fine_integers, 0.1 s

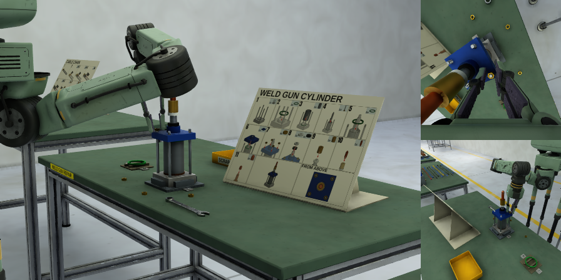R 628 93 173, 11 -10 -99, -85 51 -15, 19. Base. Camera -196 -1355 408, 56 81 -17, 82 -57 0
62755,9305,17326,-15165,26900,-2202,1897,0,0,0

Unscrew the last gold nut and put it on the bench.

62793,9356,17325,-14977,27057,-2224,2779,4,6,-1
